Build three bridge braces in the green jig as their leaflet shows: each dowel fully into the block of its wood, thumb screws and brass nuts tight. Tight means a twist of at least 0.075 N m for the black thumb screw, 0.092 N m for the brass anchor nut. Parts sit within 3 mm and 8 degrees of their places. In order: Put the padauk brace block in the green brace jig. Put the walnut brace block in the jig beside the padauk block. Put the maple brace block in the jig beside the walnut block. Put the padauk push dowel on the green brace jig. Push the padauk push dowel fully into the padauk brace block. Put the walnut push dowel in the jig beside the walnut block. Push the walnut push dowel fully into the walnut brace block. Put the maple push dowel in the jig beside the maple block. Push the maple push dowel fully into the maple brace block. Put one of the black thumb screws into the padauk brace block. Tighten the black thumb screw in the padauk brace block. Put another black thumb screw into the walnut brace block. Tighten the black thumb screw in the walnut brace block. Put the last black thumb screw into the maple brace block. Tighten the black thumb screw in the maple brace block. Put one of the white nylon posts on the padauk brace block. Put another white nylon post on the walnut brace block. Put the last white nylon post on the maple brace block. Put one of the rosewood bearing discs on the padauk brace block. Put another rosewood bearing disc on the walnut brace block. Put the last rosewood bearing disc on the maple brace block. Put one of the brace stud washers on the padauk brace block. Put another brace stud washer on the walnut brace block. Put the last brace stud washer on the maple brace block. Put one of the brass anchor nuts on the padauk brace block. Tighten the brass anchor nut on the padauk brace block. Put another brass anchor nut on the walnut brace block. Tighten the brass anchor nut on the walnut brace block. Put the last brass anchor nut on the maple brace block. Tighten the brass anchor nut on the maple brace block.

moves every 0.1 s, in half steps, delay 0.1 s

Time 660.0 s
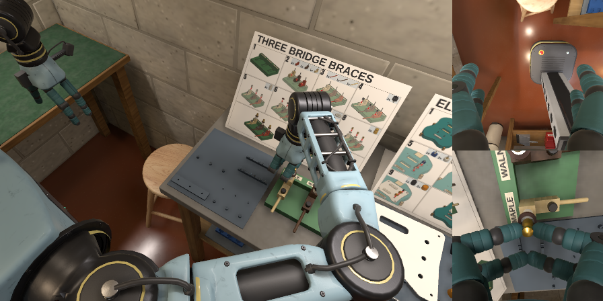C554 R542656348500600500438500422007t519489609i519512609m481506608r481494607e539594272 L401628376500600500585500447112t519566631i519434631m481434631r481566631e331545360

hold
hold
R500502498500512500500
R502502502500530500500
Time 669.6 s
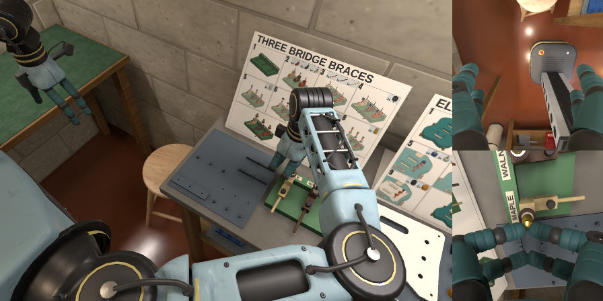C554 R542653348500600500429500429001t519491609i519509609m481506608r481494608e539594272 L401628376500600500585500447112t519566631i519434631m481434631r481566631e331545360

R523502503500654500500
R522502497500654500500
R523502493500654500500
R522502487500654500500
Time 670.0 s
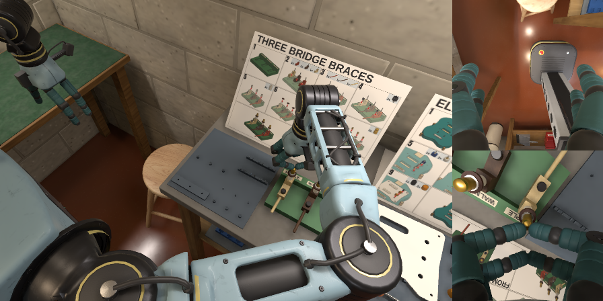C554 R545653350500600500400500507001t519491609i519509609m481506608r481494608e539594273 L401628376500600500585500447112t519566631i519434631m481434631r481566631e331545360

R519502484500654498500e502500489
R516502478500654498500
R511502475500654500500
R507502474500656500500
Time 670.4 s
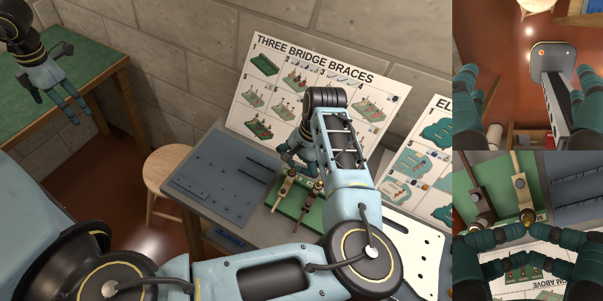C554 R549653348500600500441500581001t519491609i519509609m481506608r481494608e539594272 L401628376500600500585500447112t519566631i519434631m481434631r481566631e331545360

R502502473500656500500
R496502472500654500500e503500477
R490502473500654500500e503496477
R485502477500654500500
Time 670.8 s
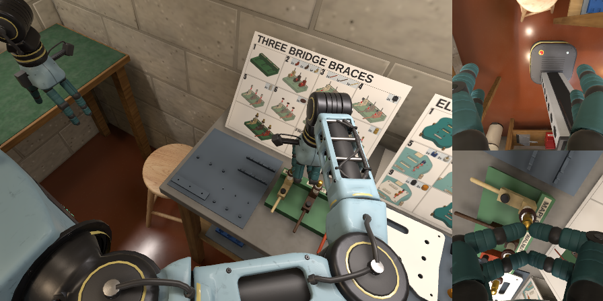C554 R550653344500600500524500597001t519491609i519509609m481506608r481494608e539595268 L401628376500600500585500447112t519566631i519434631m481434631r481566631e331545360

R481502480500654500500
R478502484500654500500
R477502489500654500500
R476502495498654500500
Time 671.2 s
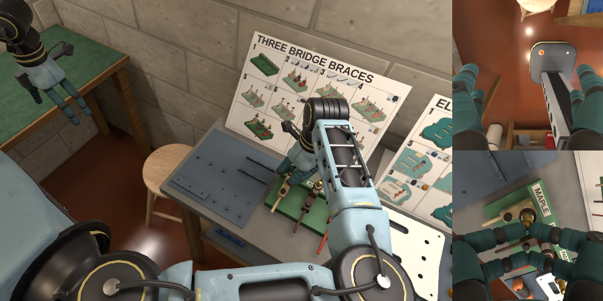C554 R547653341500600500590500544001t519491609i519509609m481506608r481494608e540595265 L401628376500600500585500447112t519566631i519434631m481434631r481566631e332545360

R475502499498652500500e499504504
R477502505500642500500e499500506
R479502507500626500500
R485502507500598500500
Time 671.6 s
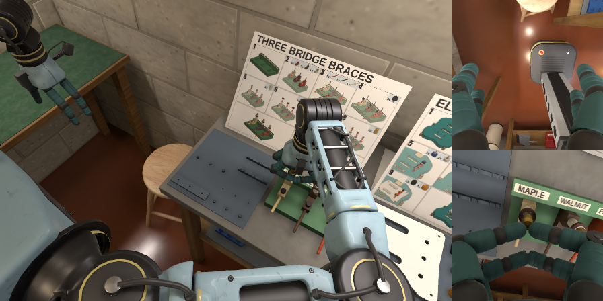C554 R543653341500600500592500462001t519491609i519509609m481506608r481494608e539595264 L401628376500600500585500447112t519566631i519434631m481434631r481566631e332545360

R491502504500568500500
R494502501500538500500
R498502500500518500500
hold
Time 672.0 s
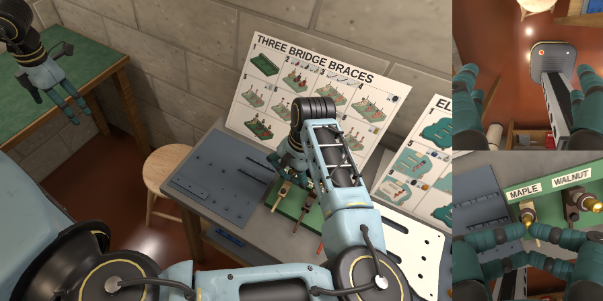C554 R542653342500600500566500425001t519491609i519509609m481506608r481494608e539596265 L401628376500600500585500447112t519566631i519434631m481434631r481566631e332545360

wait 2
Rt500504497i500494496m500496497r500503497
Rt500501499i500498499m500499499r500501499
Rt500499500i500501500m500501500r500499500
Rt500497500i500504500m500503500r500497500
Rt500496500m500504500r500496500
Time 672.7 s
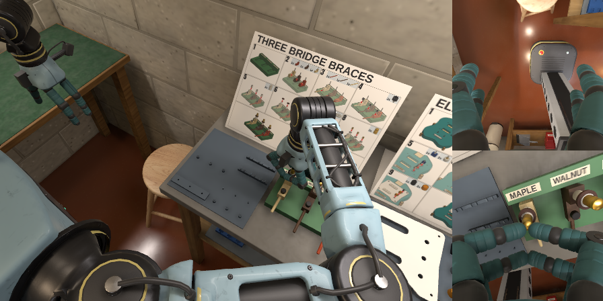C554 R542653342500600501564500423002t519491609i519509609m481507608r481493608e539596265 L401628376500600500585500447112t519566631i519434631m481434631r481566631e332545360

Rr500497500
Rm500503500r500497500
hold
R497498497500498500500m500502501r500498501
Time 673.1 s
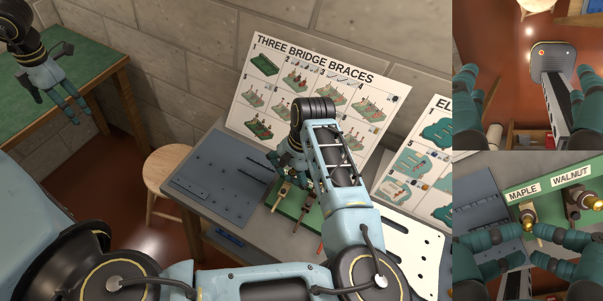C554 R542653342500600500564500423009t519487609i519513609m481511608r481489608e539596265 L401628376500600500585500447112t519566631i519434631m481434631r481566631e332545360

R499498496500488500500
R503498495500472500500
R509498492500432500500
R514498489500394500500
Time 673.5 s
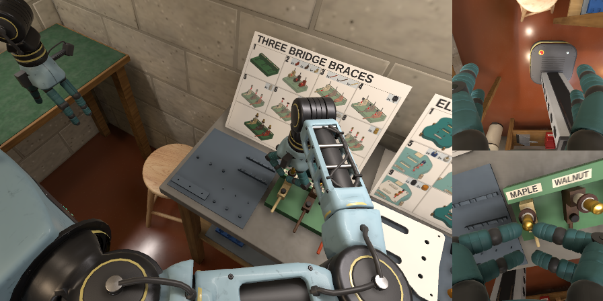C554 R542653342500600500571500430010t519487609i519513609m481512609r481488609e539596265 L401628376500600500585500447112t519566631i519434631m481434631r481566631e332545360

R518498490500366500500
R521498493500352500500e502490498
R522498497500348500500
R523498503500346500500
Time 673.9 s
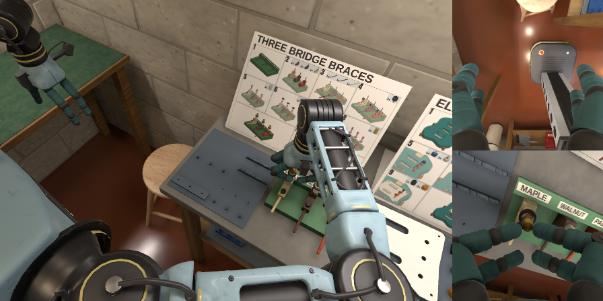C554 R545653340500600500600500496010t519487609i519513609m481512609r481488609e540595264 L401628376500600500585500447112t519566631i519434631m481434631r481566631e332545360

R520498508500346500500
R517500513500346500500
R514500515500348500500
R510498518500348500500e498496527
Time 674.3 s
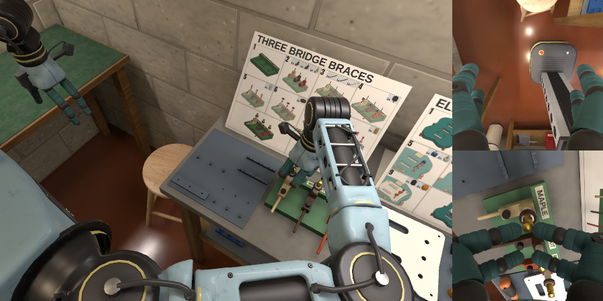C554 R549653342500600500567501574010t519487609i519513609m481512609r481488609e539595266 L401628376500600500585500447112t519566631i519434631m481434631r481566631e331545360

R507498521502348500500e498496527
R503498522502346500500e497494525
R497498523502346500500e497494523
R490498521500346500500
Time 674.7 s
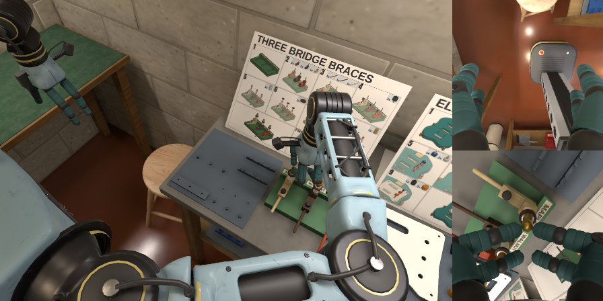C554 R550653346500600500487500599010t519487609i519513609m481512609r481488609e539594269 L401628376500600500585500447112t519566631i519434631m481434631r481566631e331545360

R485498517500348498500
R481498516500348498500
R478500511502346500500
R477500507500346500500
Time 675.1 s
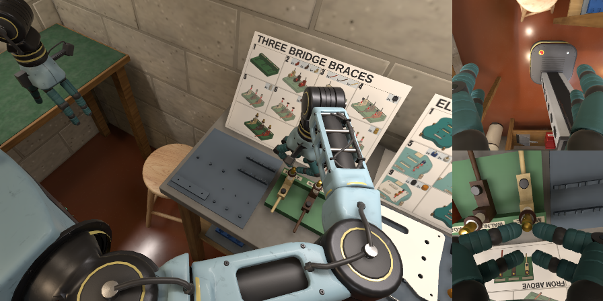C554 R548653349500600500416500555010t519487609i519513609m481512609r481488609e539594273 L401628376500600500585500447112t519566631i519434631m481434631r481566631e331545360

R476498501500346500500e500492500
R475498497500348500500
R476498491500348500500
R477498487500350500500
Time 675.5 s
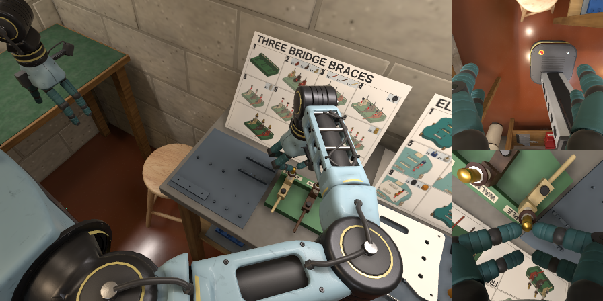C554 R544653349500600500404500471010t519487609i519513609m481512609r481488609e539594273 L401628376500600500585500447112t519566631i519434631m481434631r481566631e331545360

R482498483500358500500
R486500483500374500500
R491500486500404500500
R494500489500434500500
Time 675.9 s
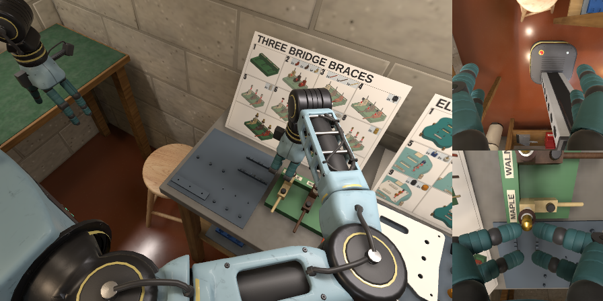C554 R541653347500600500452500412010t519487609i519513609m481512609r481488609e539594271 L401628376500600500585500447112t519566631i519434631m481434631r481566631e331545360

R496498493500462500500
hold
hold
hold
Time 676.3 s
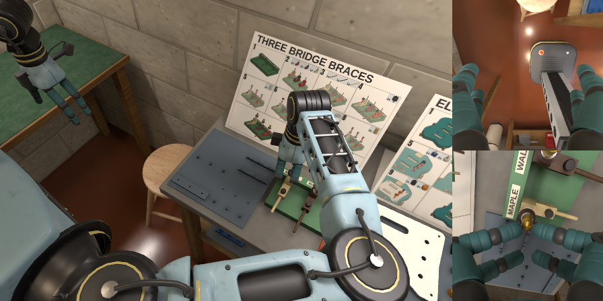C554 R541653346500600500473500404010t519487609i519513609m481512609r481488609e539594270 L401628376500600500585500447112t519566631i519434631m481434631r481566631e331545360

hold
Rt500505500i500495500m500495500r500505500
hold
Rt500505500i500495500m500495500r500505500
Rt500505500i500495500m500495500r500505500
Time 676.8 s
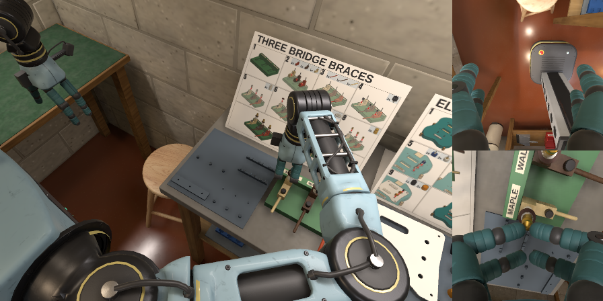C554 R541653346500600500474500404002t519491609i519509609m481508609r481492609e539594270 L401628376500600500585500447112t519566631i519434631m481434631r481566631e331545360

Rt500501499i500498499m500499499r500501499
Rt500502497i500496496m500497497r500503497
Rt500504496i500493494m500495495r500505495
Rt500505496
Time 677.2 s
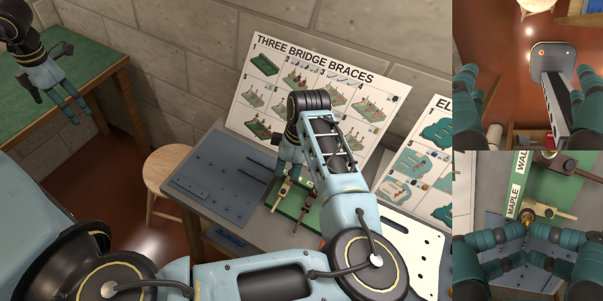C554 R540653346500600500474500404002t519491609i519509609m481507608r481494609e539594270 L401628376500600500585500447112t519566631i519434631m481434631r481566631e331545360

R500500498i500493495m500495496r500505496
hold
R500500498500502500500
R500500500500512500500e499494506
R500502502500530500500
R504502509500568500500
R509502512500608500500
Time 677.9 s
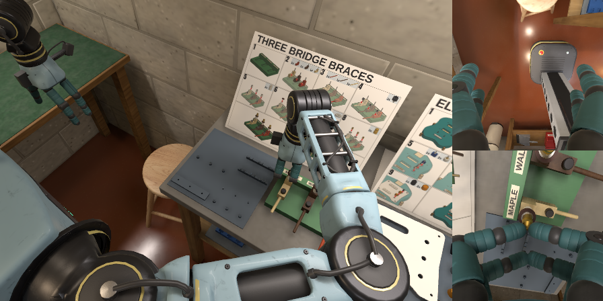C554 R541653347500600500468500405001t519491609i519509609m481506608r481494608e539593270 L401628376500600500585500447112t519566631i519434631m481434631r481566631e332545360

R513502514500636500500
R517502513502648500500e498500517
R520502508502652500500
R523500503502654500500
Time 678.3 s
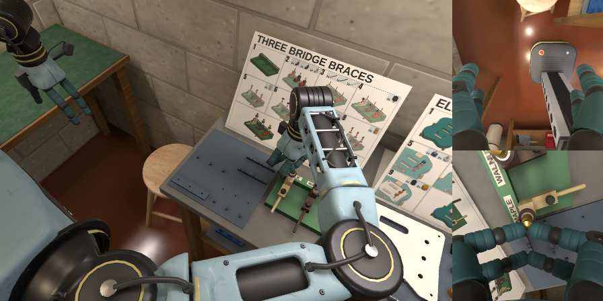C554 R543653349500600500416500446001t519491609i519509609m481506608r481494608e539594273 L401628376500600500585500447112t519566631i519434631m481434631r481566631e332544360

R524500497500654500500
R523502493500654500500
R520502489500654500500
R519502484500654500500e502500489
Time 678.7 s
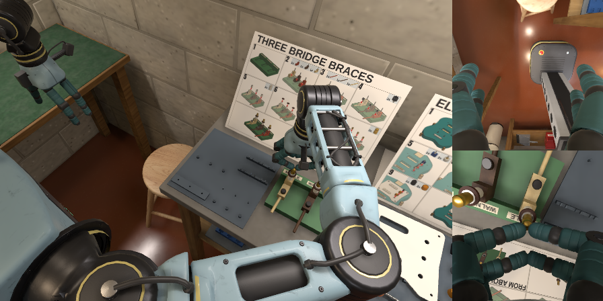C554 R547653350500600500404500529001t519491609i519509609m481506608r481494608e538594273 L401628376500600500585500447112t519566631i519434631m481434631r481566631e331545360

R514502481502654500500e503500487
R511502475502654500500e504498483
R507502474500654500500
R502502473500654500500
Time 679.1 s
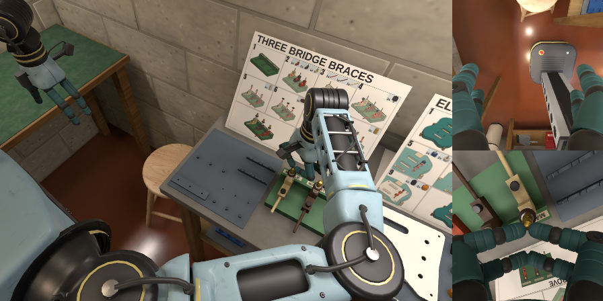C554 R549653347500600500460500592002t519491609i519509609m481506608r481494608e539594271 L401628376500600500585500447112t519566631i519434631m481434631r481566631e331545360

R496502472500654500500
R490502473500654500500
R485500477500654500500e502502481
R481502480500654500500e502498483
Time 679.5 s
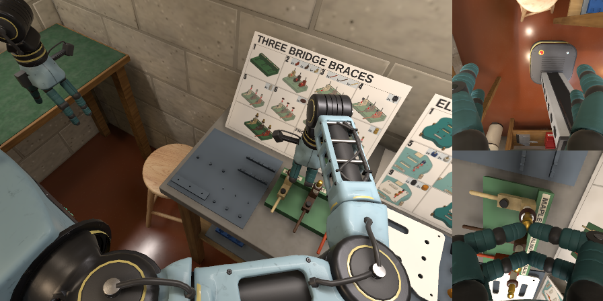C554 R549653343500600500544500590001t519491609i519509609m481506608r481494608e539595267 L401628376500600500585500447112t519566631i519434631m481434631r481566631e332545360

R478502484500654500500
R477502489500654500500
R474500495500654500500
R473500500498652500500
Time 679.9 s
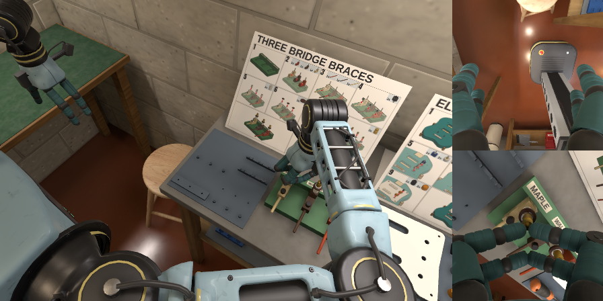C554 R546653340500600500597500524001t519491609i519509609m481506608r481494608e540595264 L401628376500600500585500447112t519566631i519434631m481434631r481566631e332545360

R477500505500642500500e499500506
R481502508500626500500
R485502507500596500500
R491500504500568500500
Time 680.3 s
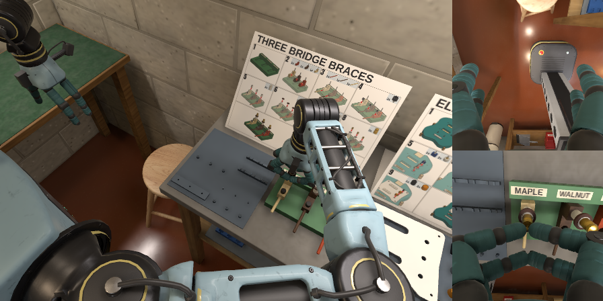C554 R543653341500600500584500446001t519491609i519509609m481506608r481494608e540595264 L401628376500600500585500447112t519566631i519434631m481434631r481566631e332545360

R495500503500538500500
hold
hold
hold
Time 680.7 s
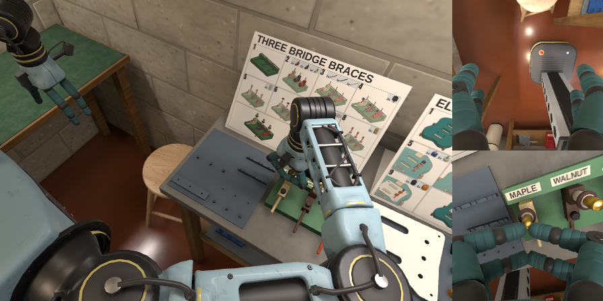C554 R542653342500600500565500424001t519491609i519509609m481506608r481494608e539596265 L401628376500600500585500447112t519566631i519434631m481434631r481566631e332545360

hold
Rt500504498i500494497m500496498r500504498
Rt500501499i500498499m500499499r500501499
Rt500499500i500501500m500501500r500499500
Rt500496500i500504500m500503500r500497500
Rm500503500r500497500
Rt500498500
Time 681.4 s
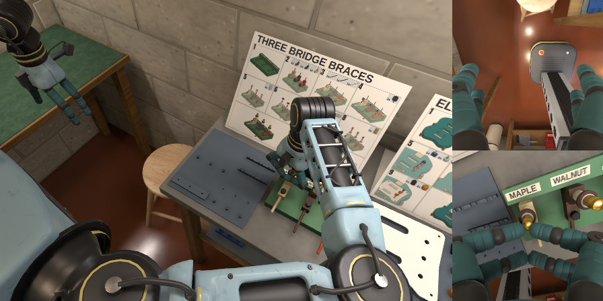C554 R542653342500600500564500423005t519489609i519510609m481508608r481492608e539596265 L401628376500600500585500447112t519566631i519434631m481434631r481566631e332545360

Rm500503500r500497500
Rm500503501r500497501
hold
R499500496500490500500
R503500493500472500500
R508500490500432500500m500501500r500499500
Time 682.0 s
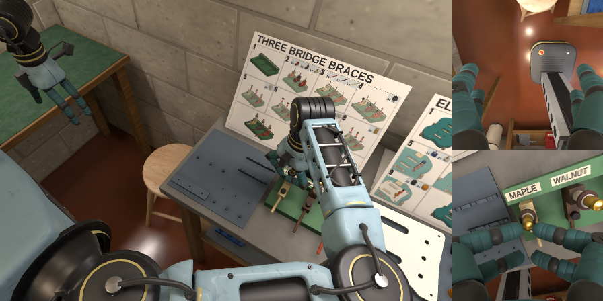C554 R542653342500600500565500424009t519488609i519513609m481512609r481488609e539596265 L401628376500600500585500447112t519566631i519434631m481434631r481566631e331545360

R514498489500392500500
R518498490500364500500
R521498493500352500500
R522498499500348500500e501490504
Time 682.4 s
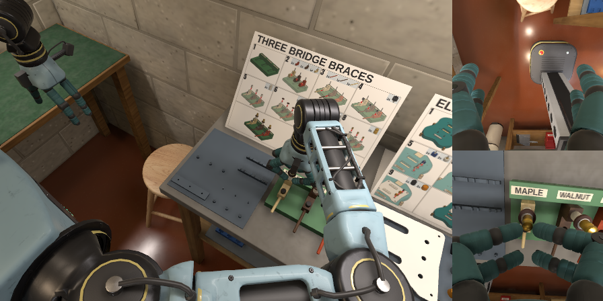C554 R544653341500600500594500465009t519488609i519513609m481512609r481488609e539596264 L401628376500600500585500447112t519566631i519434631m481434631r481566631e331545360

R523498503500348500500
R520498508500348500500
R517498513500348500500
R514500515500346500500
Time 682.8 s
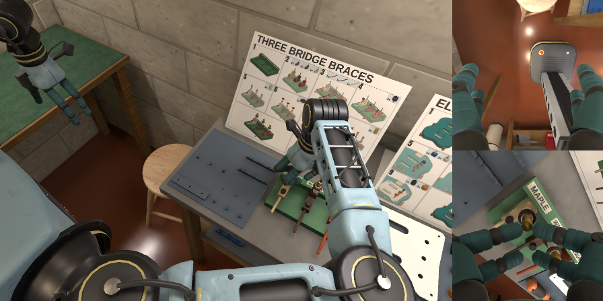C554 R547653341500600500588500548009t519488609i519513609m481513609r481487609e540595265 L401628376500600500585500447112t519566631i519434631m481434631r481566631e332545360

R510498518500346500500
R507498521500346500500e497494525
R501498522500348500500
R497498523502348500500
